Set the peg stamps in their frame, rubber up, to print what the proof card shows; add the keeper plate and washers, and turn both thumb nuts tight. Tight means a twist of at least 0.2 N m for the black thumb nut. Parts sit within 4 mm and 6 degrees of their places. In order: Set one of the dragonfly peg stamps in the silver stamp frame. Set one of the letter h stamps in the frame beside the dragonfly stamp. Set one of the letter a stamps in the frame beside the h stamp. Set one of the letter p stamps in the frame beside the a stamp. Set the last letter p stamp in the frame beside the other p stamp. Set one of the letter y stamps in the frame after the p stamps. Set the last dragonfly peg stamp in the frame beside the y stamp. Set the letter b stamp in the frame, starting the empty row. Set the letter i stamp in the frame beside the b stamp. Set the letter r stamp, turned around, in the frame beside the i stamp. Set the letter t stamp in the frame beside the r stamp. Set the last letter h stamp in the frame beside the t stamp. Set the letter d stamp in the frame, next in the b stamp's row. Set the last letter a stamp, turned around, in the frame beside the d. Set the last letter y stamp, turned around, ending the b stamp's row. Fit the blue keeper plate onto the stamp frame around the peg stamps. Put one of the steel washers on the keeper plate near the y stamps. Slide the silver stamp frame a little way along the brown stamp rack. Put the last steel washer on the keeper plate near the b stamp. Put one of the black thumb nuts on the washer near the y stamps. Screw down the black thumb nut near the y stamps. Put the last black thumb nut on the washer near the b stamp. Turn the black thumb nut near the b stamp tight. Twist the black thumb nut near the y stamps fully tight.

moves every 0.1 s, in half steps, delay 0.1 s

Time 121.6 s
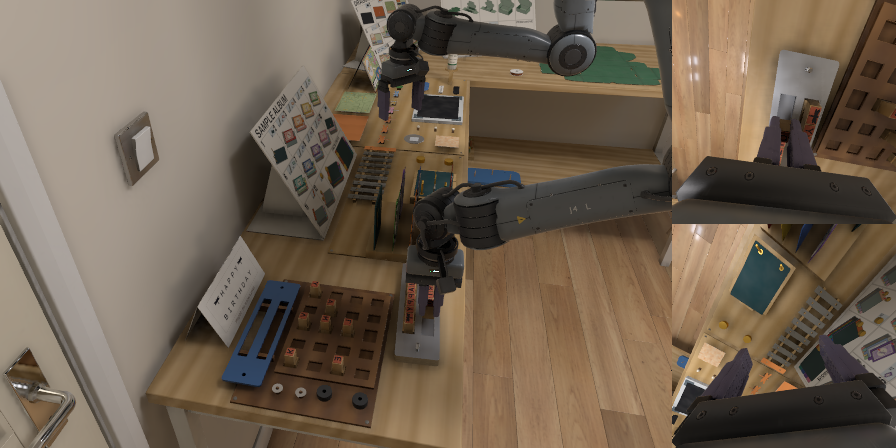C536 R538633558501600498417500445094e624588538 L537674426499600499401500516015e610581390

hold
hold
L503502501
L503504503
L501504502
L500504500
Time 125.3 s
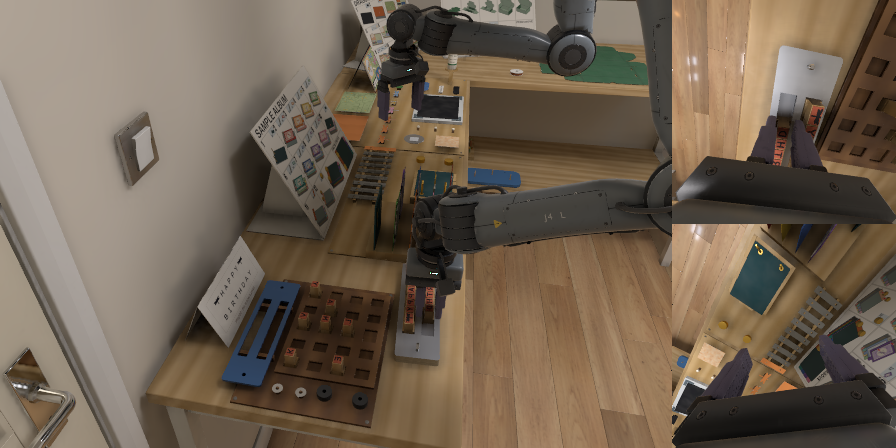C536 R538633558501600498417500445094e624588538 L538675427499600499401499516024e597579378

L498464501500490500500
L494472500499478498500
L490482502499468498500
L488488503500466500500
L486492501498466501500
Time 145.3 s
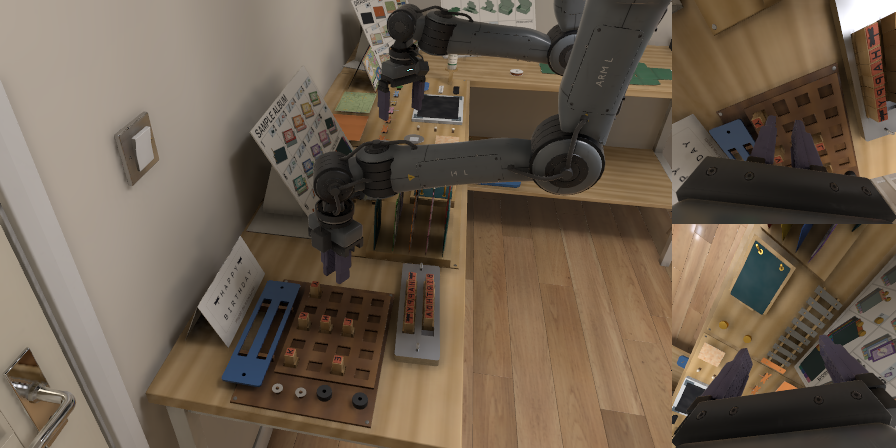C536 R538633558501600498417500445094e624588538 L493666443501600500574500432024e578589422

L480500510500466500500
L478500511500466500500
L480500510500464500500
L480502510500464500500
L482506509500466500500
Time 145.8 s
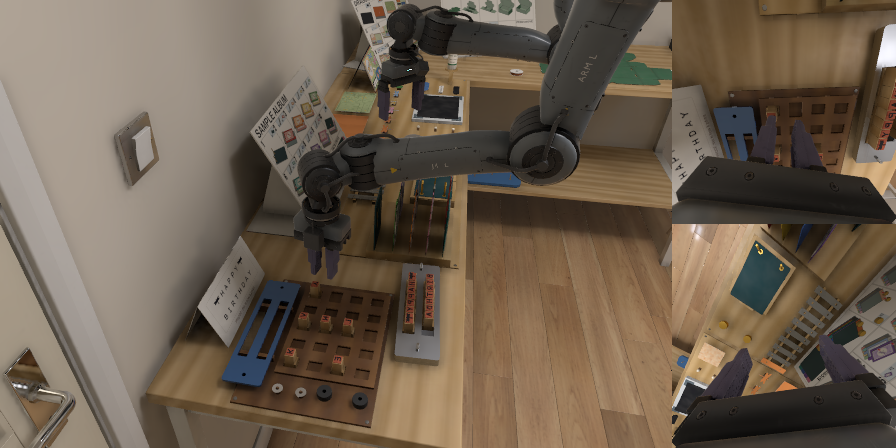C536 R538633558501600498417500445094e624588538 L488666446501600501591499458024e572588427

L483520507498478501500
L485534506500490500500
L493538503500496500500
L496536501
L500530500
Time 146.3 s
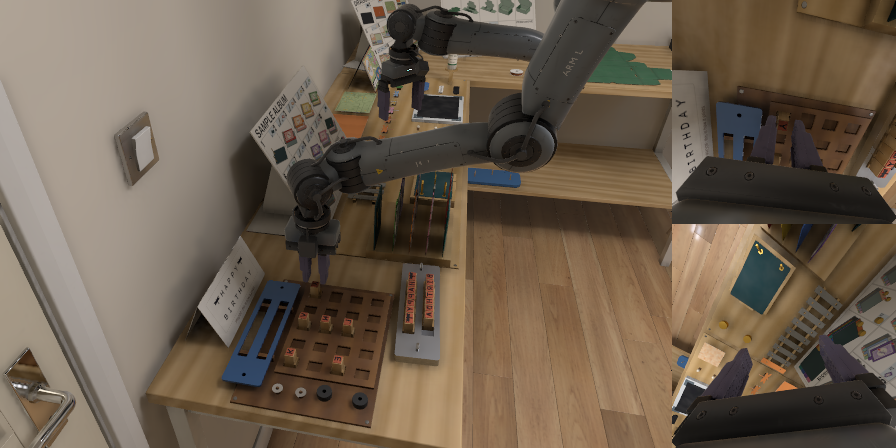C536 R538633558501600498417500445094e624588538 L484673448501600501598499479024e565586433

L501520502501500502500
L502510499
L502504499
hold
hold
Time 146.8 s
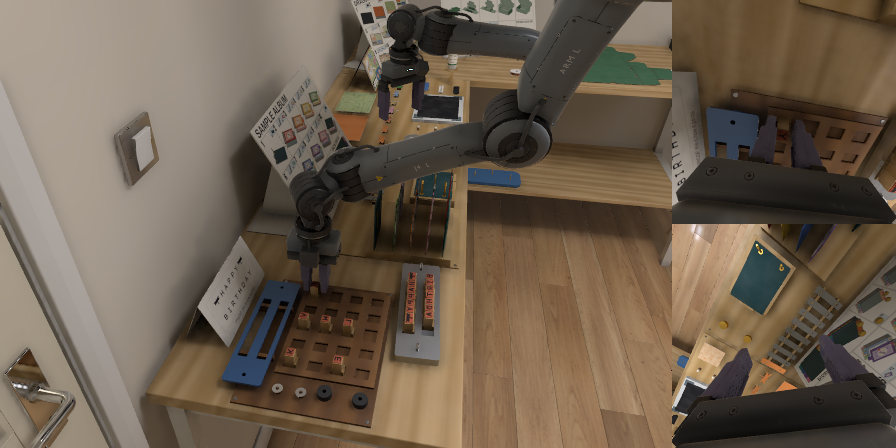C536 R538633558501600498417500445094e624588538 L484678448500600501598500479024e564586434

L499500503
L499500503500500500476
L499498503
hold
hold
hold
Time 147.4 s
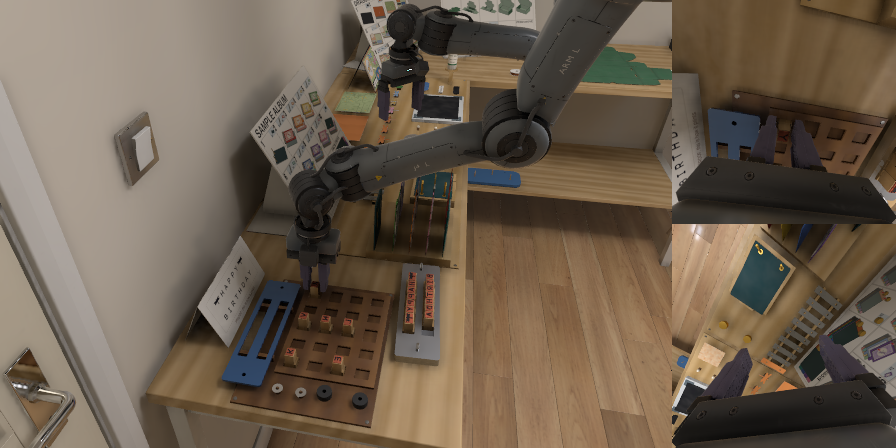C536 R538633558501600498417500445094e624588538 L483677448500600501598500479024e564585435

hold
hold
hold
L500486500
L500470500
L499460498
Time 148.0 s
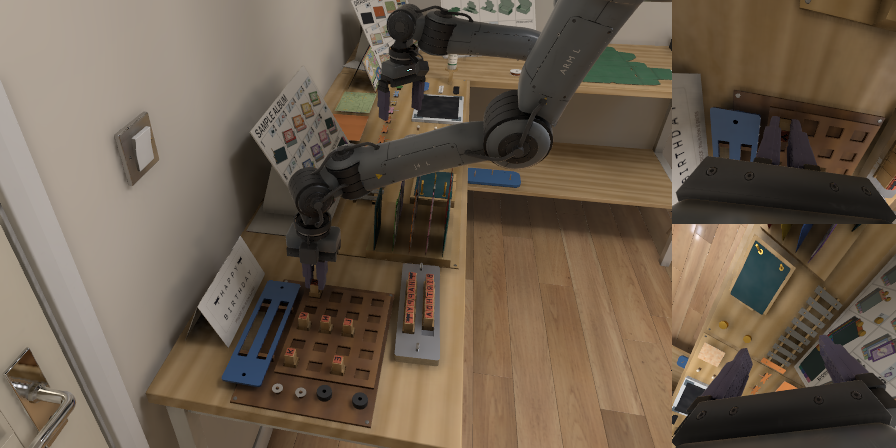C536 R538633558501600498417500445094e624588538 L483676448500600501598500479015e564586434

L501456497500502500500
L505460496500512500500
L513470495499522498500
L515482490499530498500
L515494490500534500500
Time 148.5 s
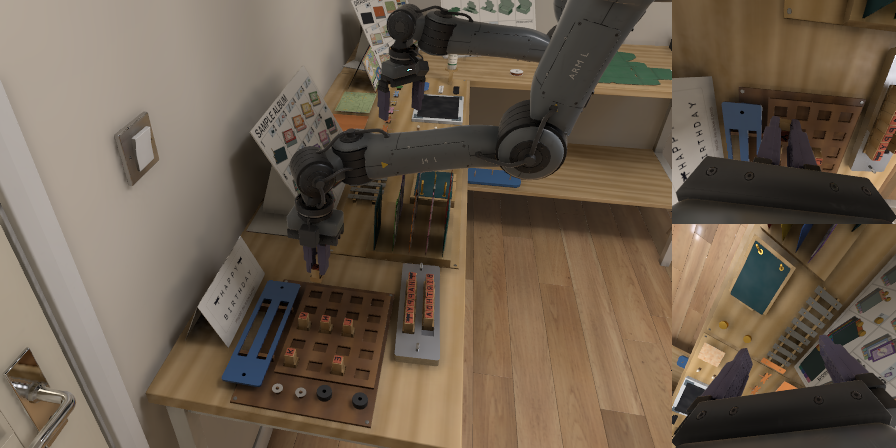C536 R538633558501600498417500445094e624588538 L485666447500600500596500470015e568587429

L517498489500534500500
L519500488500534500500
L518500486500536500500
L518500486502536499500
L519500488502534499500
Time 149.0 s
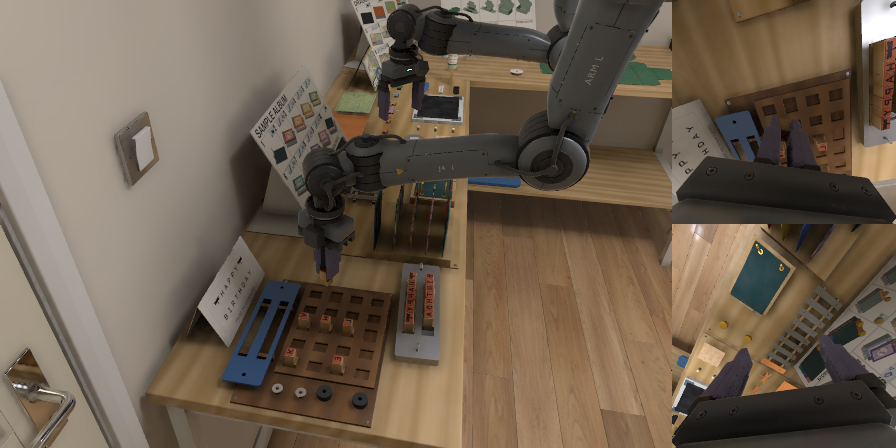C536 R538633558501600498417500445094e624588538 L490665444501600500578500438015e574589423

L520500490500534500500
L519498488500536500500
L518498486500536500500
L518500486500534500500
L517502489500534500500
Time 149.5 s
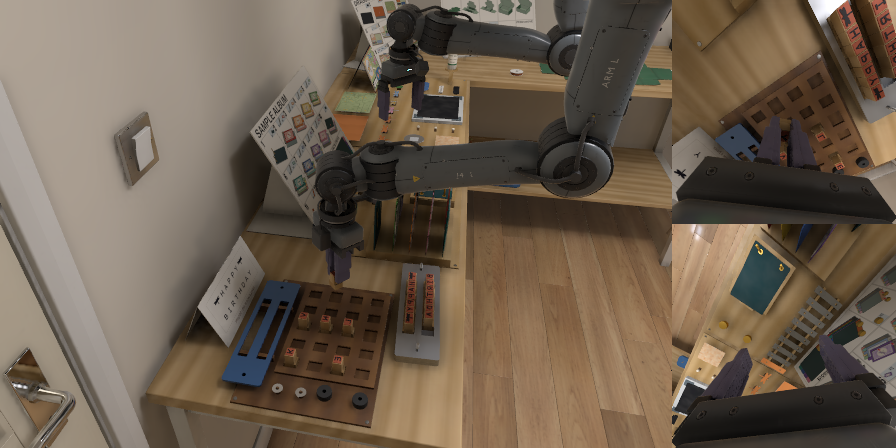C536 R538633558501600498417500445094e624588538 L495664441501600500556500417015e581589419

L519502488500536500500
L519500488500536500500
L521502487500534500500
L519502488500534500500
L519500488500536500500
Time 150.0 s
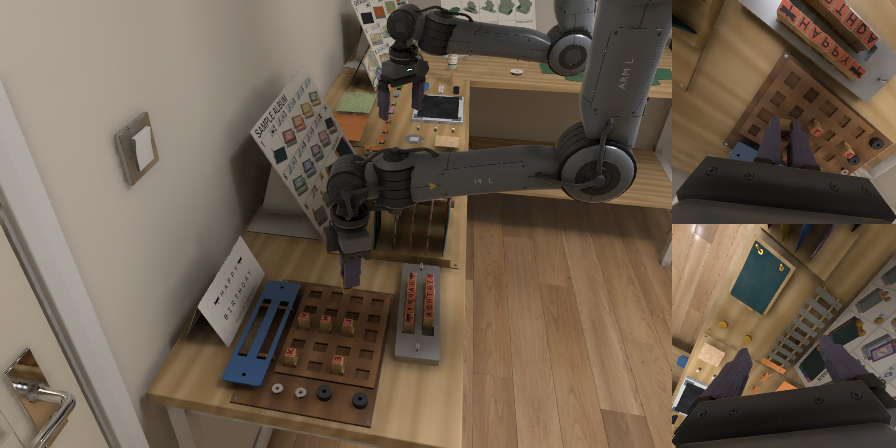C536 R538633558501600498417500445094e624588538 L501665438501600500521500402015e587589416

L519498488500536500500
L519498488500534500500
L519500488500534500500
L518500491500536500500
L520502490499536498500
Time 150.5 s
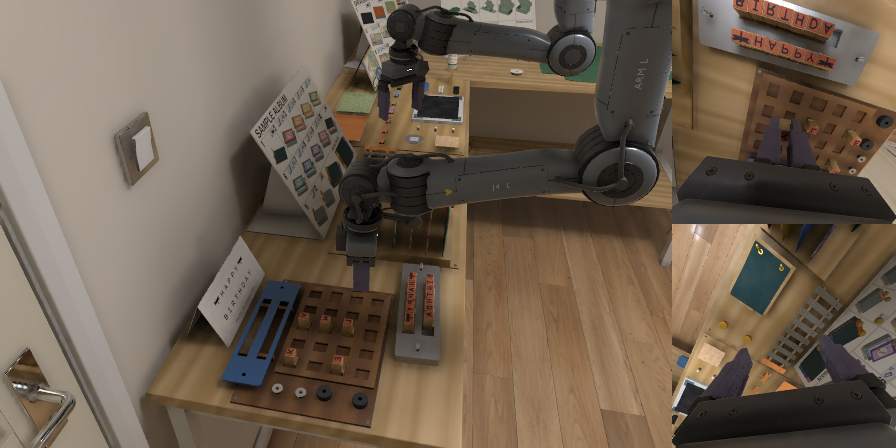C536 R538633558501600498417500445094e624588538 L505664435500600500491500400015e592589412

L519500488500534500500
L518500486500534500500
L521500487500536500500
L519500488500536500500
L519502488502534499500
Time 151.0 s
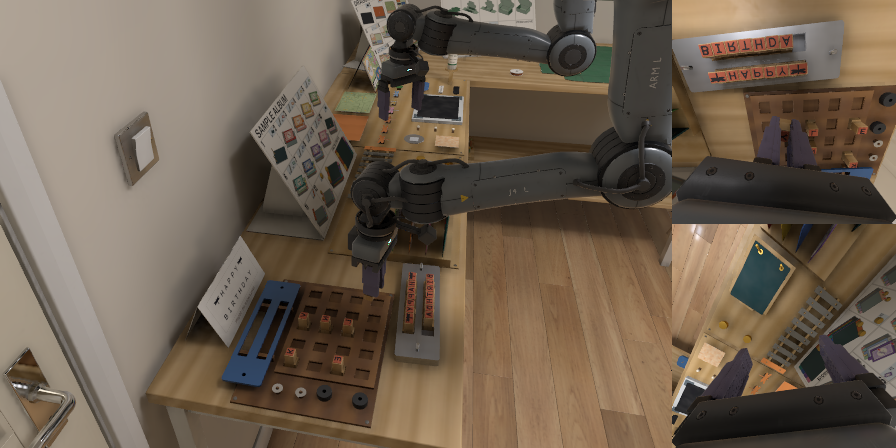C536 R538633558501600498417500445094e624588538 L511664432500600499457499410015e597588409

L517502489502534499500
L519500488500534500500
L518500486498536501500
L517500489500536500500
L517500489499534498500
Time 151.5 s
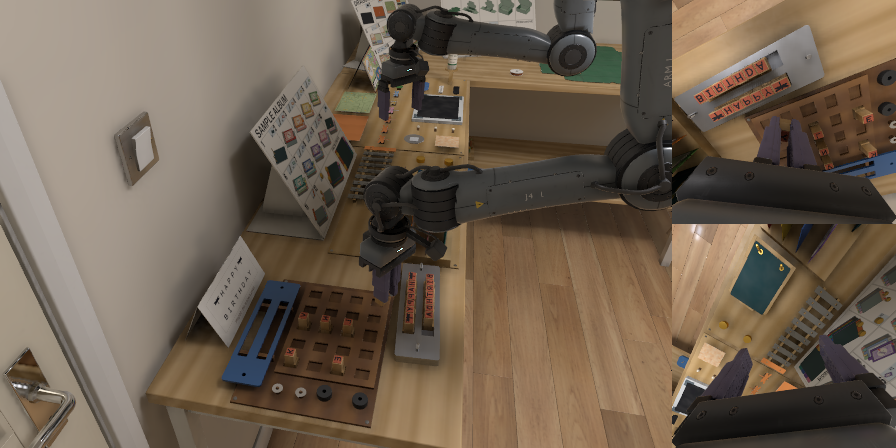C536 R538633558501600498417500445094e624588538 L516665429500600499429499429015e601587406

L520500490499534498500
L519500488500536500500
L519500488502536499500
L519500488500534500500
L518500491500534500500
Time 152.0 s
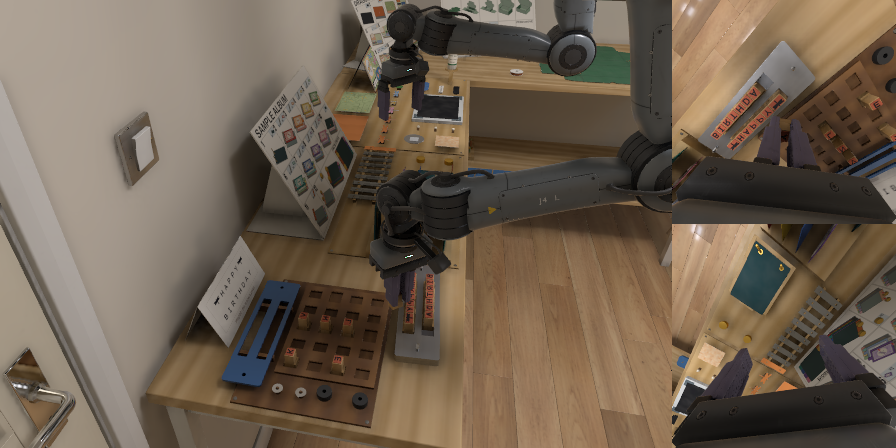C536 R538633558501600498417500445094e624588538 L522665425500600499410500457015e604586403

L519500488500536500500
L520500490500536500500
L520500490500534500500
L517500489502534499500
L519502488502534499500
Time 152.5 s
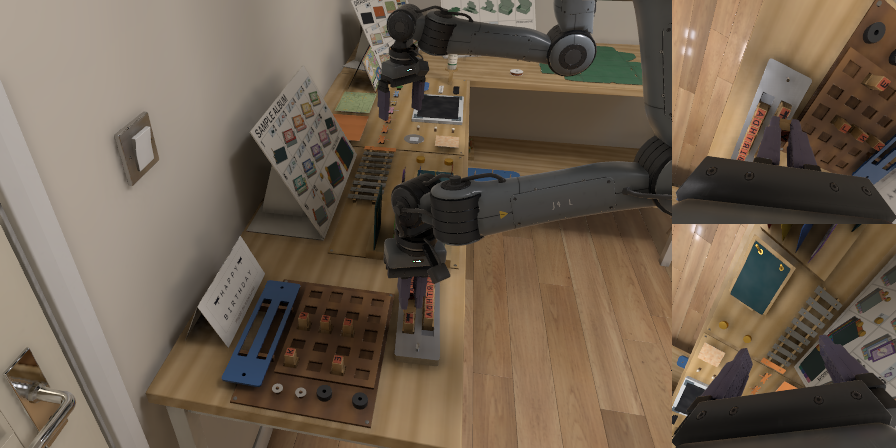C536 R538633558501600498417500445094e624588538 L527664422500600499401499490015e606584397

L522500485500532500500
L525502481500526500500
L527514483500514500500
L525528488
L515534494
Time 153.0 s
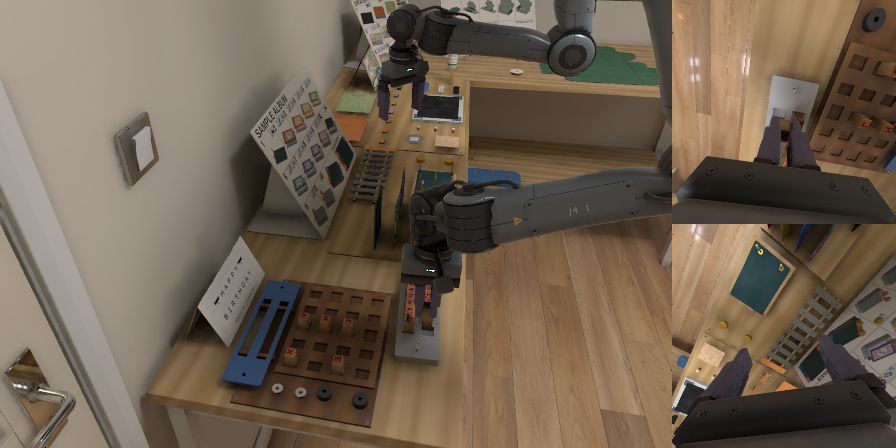C536 R538633558501600498417500445094e624588538 L534666418500600500401500516015e608580388

L504534499500500500500
L498526501
L500518500
hold
L500502500
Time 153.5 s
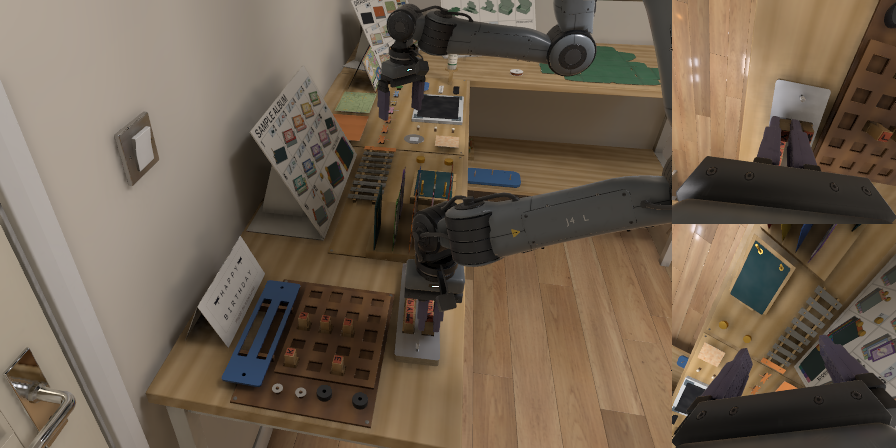C536 R538633558501600498417500445094e624588538 L536674417500600499401500516015e605579382

hold
hold
L499500503
hold
L500500504
L501502502
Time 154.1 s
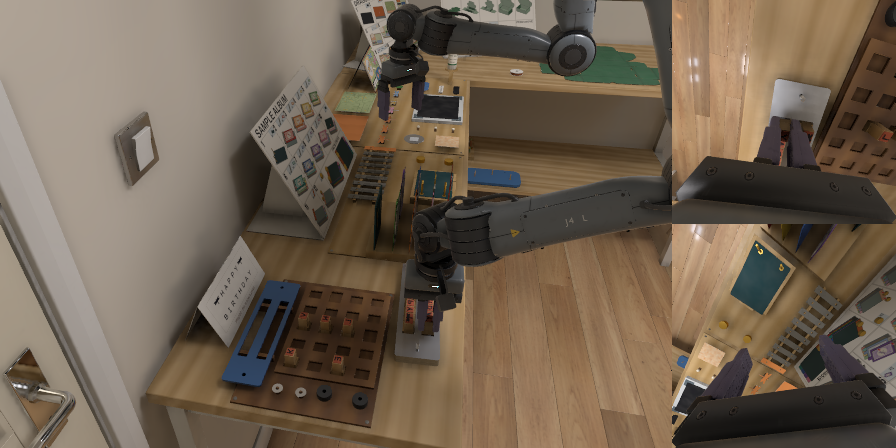C536 R538633558501600498417500445094e624588538 L536674418500600499401500516015e605579382

L501504502
L499504503
L498504501
L500506500
L500508500
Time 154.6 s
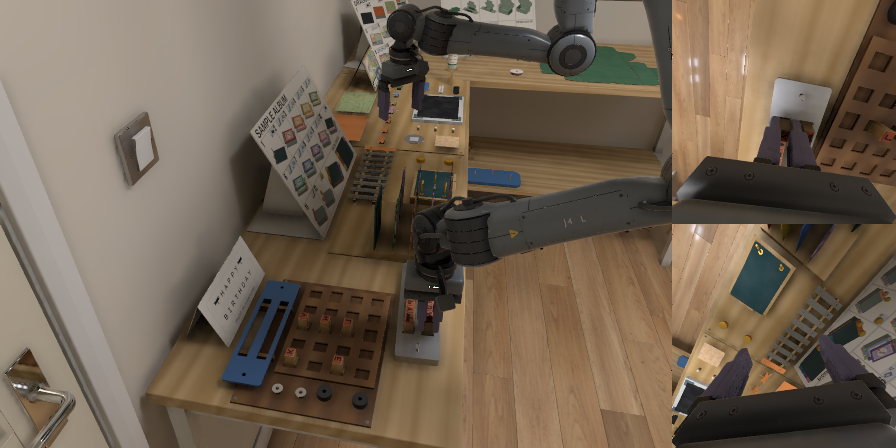C536 R538633558501600498417500445094e624588538 L536675418500600499401500516015e605579382

L498510501
L499508503
hold
L499502503
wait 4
L499502503
hold
hold
L499502503500500500514
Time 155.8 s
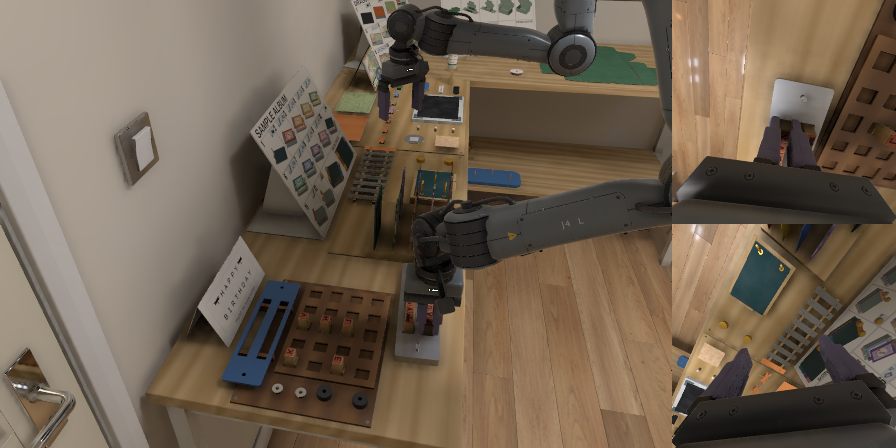C536 R538633558501600498417500445094e624588538 L536677418500600499401500516015e604579382

L499502503500500500509
hold
hold
hold
hold
hold
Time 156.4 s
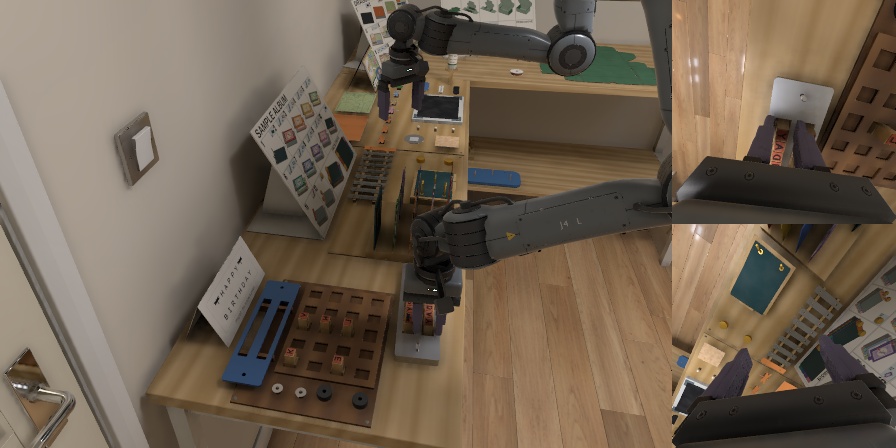C536 R538633558501600498417500445094e624588538 L536677418500600499401500516029e603579382

hold
hold
L499486498
L499470498
L498460501
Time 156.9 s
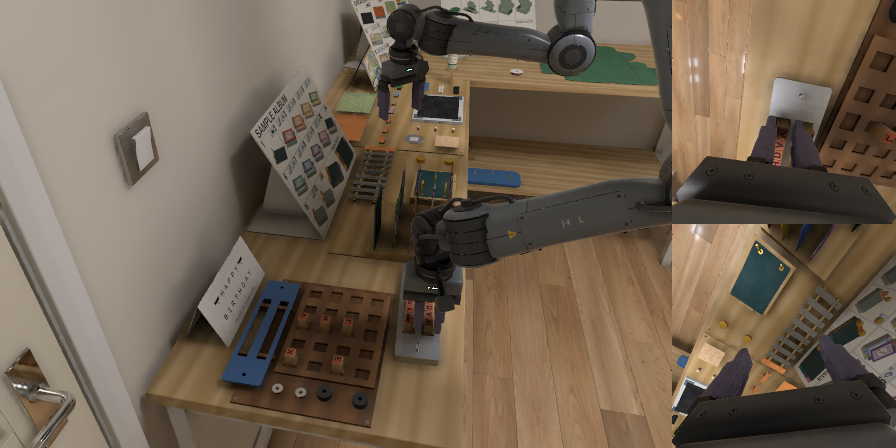C536 R538633558501600498417500445094e624588538 L535675418500600499401500516024e604579382

L494456500
L479462502
L461472505500502500540
L440484507500502500540
L429496505500500500540
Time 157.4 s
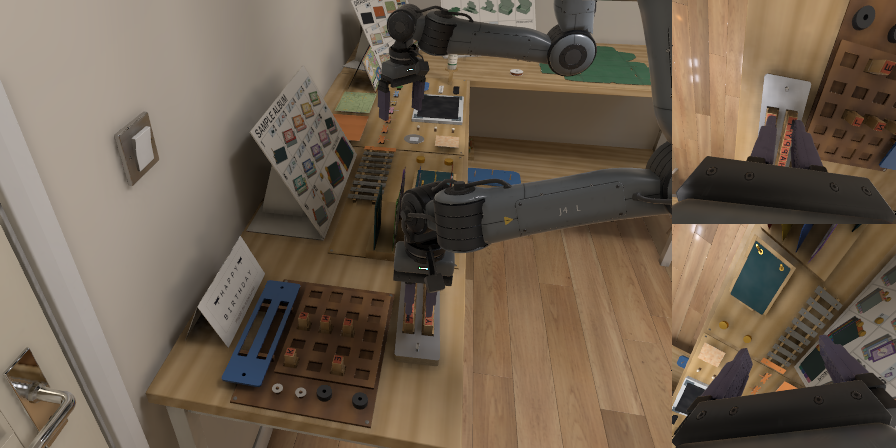C536 R538633558501600498417500445094e624588538 L529665419499600499401500517024e606582390

L420500504500502500540
L413500505500502500540
L410500506500502500540
L408500507500502500532
L405500506
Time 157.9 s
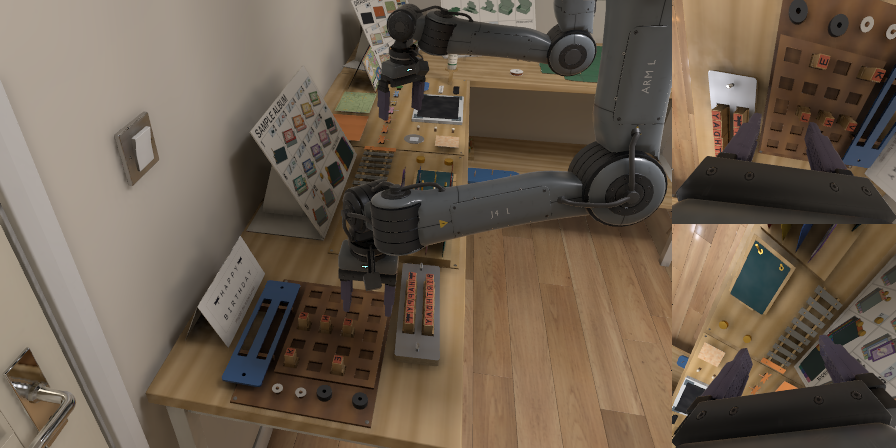C536 R538633558501600498417500445094e624588538 L508665420500600500402500518062e586588399

L406502507498502501500
L408502507
L408500507500502500500
L410498506
L414498506501502502500
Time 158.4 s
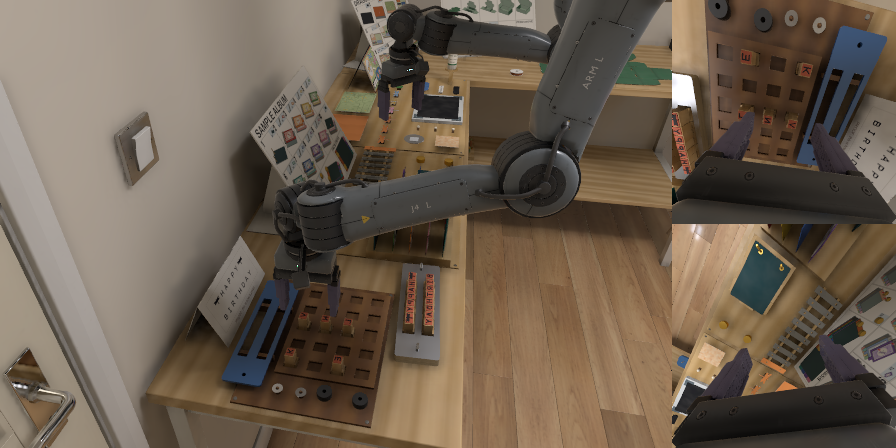C536 R538633558501600498417500445094e624588538 L482666422500600499402500520080e560585401

L423498507
L433502505
L450518505500502500500
L468536502
L487544499
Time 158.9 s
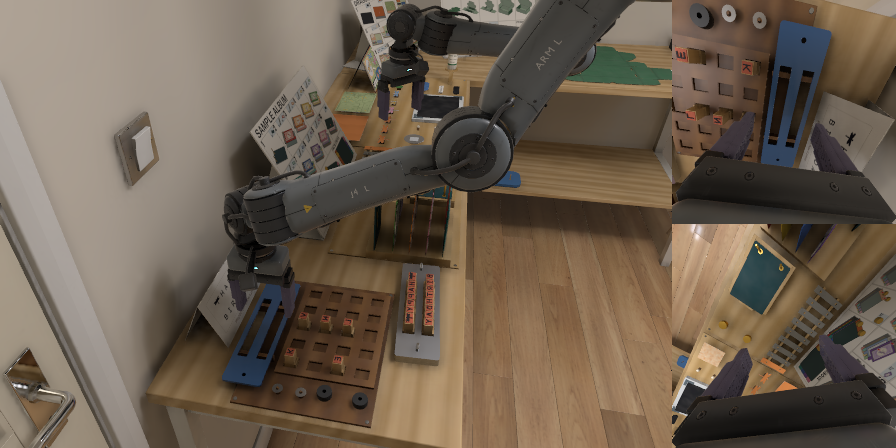C536 R538633558501600498417500445094e624588538 L462668424500600499402500521080e539577404

L497542499
L500538500
L500532500
L501524502
L501518502
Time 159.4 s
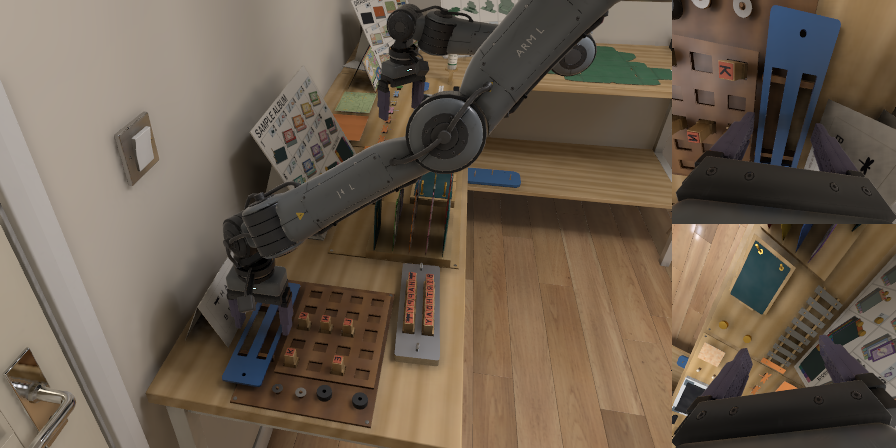C536 R538633558501600498417500445094e624588538 L461679423500600500402500521080e531572407

L500510500
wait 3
L500500500500500500460
L500500500500500500460
L500500500500500500460
hold
